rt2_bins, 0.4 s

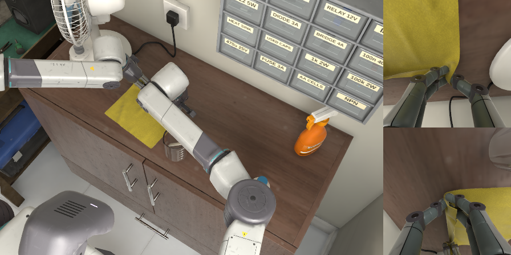R 662 174 831, 20 9 -98, -97 19 -18, 0, tips 0 -7 146, 12 4 147, -12 4 148. L 693 327 833, 36 -11 -93, 30 95 0, 0, tips 0 8 146, 12 -5 148, -12 -5 147. Camera 118 -215 1950, 41 25 -88, 53 -85 1

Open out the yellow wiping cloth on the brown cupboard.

0 114 130 146 117 125 139 255 128 128 128 128 128 128 128 128 128 110 127 146 154 147 59 255 128 128 128 128 128 128 128 128 128
